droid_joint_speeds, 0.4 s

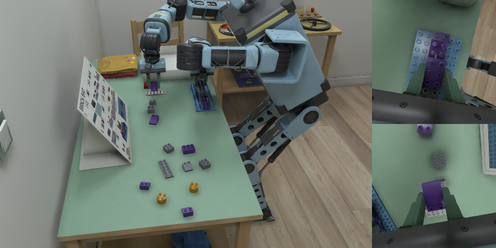R joints 131 5 -104 76 103 -80 -21, 540 22 109, 0 0 -100, 100 -1 0, 31. L joints 128 6 -109 122 -104 55 30, 312 -82 47, 1 -31 -95, -100 0 -1, 31. Torso joints 347. Base. Camera 559 1457 893, -9 -81 -57, -99 12 -1

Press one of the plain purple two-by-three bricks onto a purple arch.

[0.00, 0.00, 0.00, 0.00, 0.00, 0.00, 0.00, 1.00, -0.03, -0.01, -0.02, -0.02, -0.02, 0.00, -0.01, 1.00, -0.001, 0.000, 0.000, 0.000]
